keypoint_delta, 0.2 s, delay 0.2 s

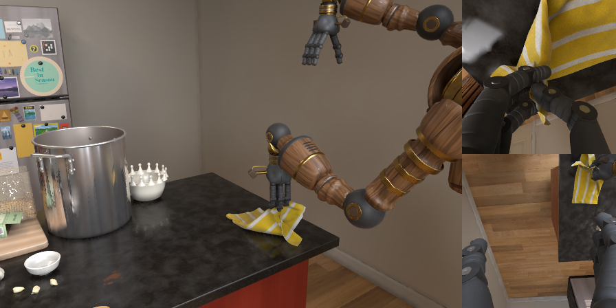R 323 53 1328, 0 100 0, -83 0 -56, 126, tips 0 -75 145, 23 74 147, 0 74 147, -23 74 147. L 151 499 1121, 3 100 5, -8 -4 100, 0, tips 0 0 141, 23 4 142, 0 -15 149, -23 4 142. Camera 1514, 0 28 96, 100 0 0

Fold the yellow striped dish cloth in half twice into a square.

R500500500 L499495502501500506503501506t500489493i500500500m500520492r500500500
